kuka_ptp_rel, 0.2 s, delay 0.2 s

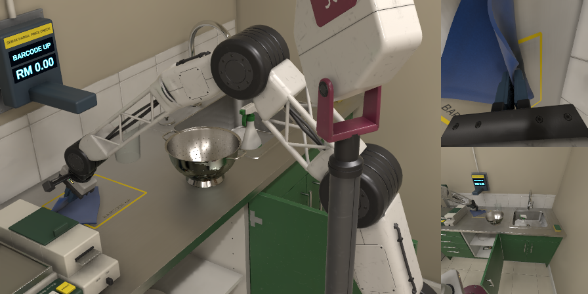R joints -48 19 21 88 -4 22 -84, 681 728 962, 36 36 -86, 61 61 51, 5. Camera -933 534 1909, 88 -14 -46, -18 -98 -4

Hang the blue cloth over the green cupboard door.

PTP_REL {A1 0.06, A2 -4.20, A3 0.10, A4 3.76, A5 0.10, A6 1.50, A7 0.87}
GRIP(0.0)
